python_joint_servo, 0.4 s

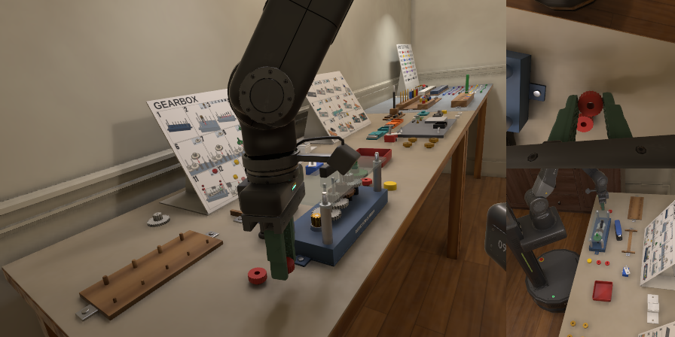R joints -6 42 106 -1 32 22, 468 -27 49, 0 -1 -100, 27 96 -1, 27. Torso joints 471. Base. Camera 437 336 287, 14 -95 -28, -99 -11 -12
arm.servo_j([-0.097, 0.737, 1.841, -0.013, 0.566, 0.385])
arm.gripper.move(0.027)
torso.move(0.471)
base.move(0.000, 0.000, 0.000)

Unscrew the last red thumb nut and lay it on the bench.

arm.servo_j([-0.092, 0.816, 1.840, 0.004, 0.487, 0.660])
arm.gripper.move(0.016)
